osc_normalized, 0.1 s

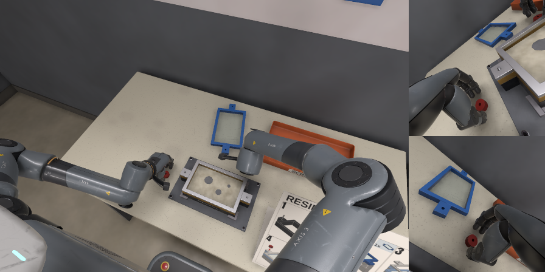R 594 -133 892, 0 0 -100, 100 -3 0, 40, tips 17 19 123, 26 74 124, 6 75 124, -13 42 59. L 429 142 892, 0 0 -100, -99 -12 0, 40, tips 16 -19 123, 26 -75 124, 6 -76 125, -13 -42 59. Base. Camera 156 -164 1699, 50 24 -83, 39 -92 -3

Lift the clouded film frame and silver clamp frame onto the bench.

[-0.072, -0.025, 0.126, -0.001, 0.000, 0.006, 0.03, 0.000, 0.010, 0.001, 0.000, 0.000, 0.000, 0.000, -0.007, 0.002, 0.001, -0.003, 0.012, 0.008, -0.039, 0.126, -0.002, -0.001, -0.014, 0.02, 0.002, -0.009, 0.001, 0.002, 0.009, 0.001, 0.000, 0.009, 0.001, 0.000, 0.003, 0.010, 0.000, 0.000, 0.000]
